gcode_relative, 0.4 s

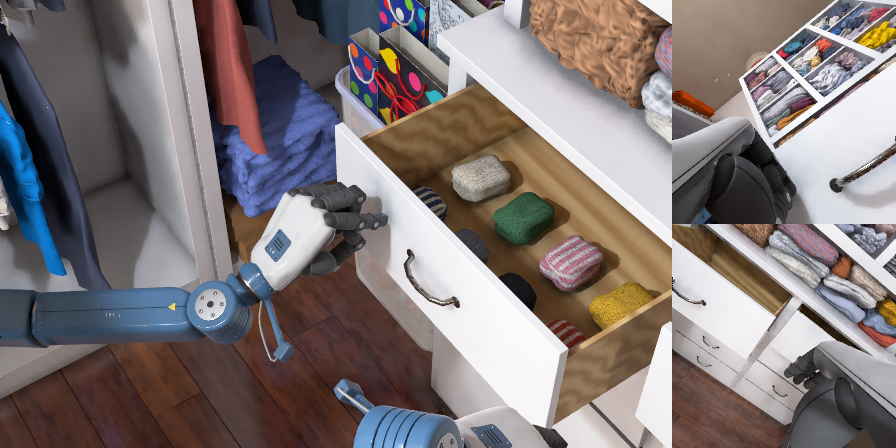R 692 -463 981, 0 0 -100, 100 0 0, 136, tips 21 -15 175, 30 148 177, 6 149 178, -18 150 173, -40 147 146. L 884 25 901, 97 0 -26, -26 0 -97, 0, tips 30 -62 114, 25 -65 176, 8 -62 106, -15 -57 94, -32 -55 85. Camera 230 -927 2156, 35 58 -74, 84 -55 -3

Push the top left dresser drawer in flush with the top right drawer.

T2 G91 G1 X10.3 Y-0.3 Z-0.8
T2 M100 (index) -0.2 -2.3 1.3
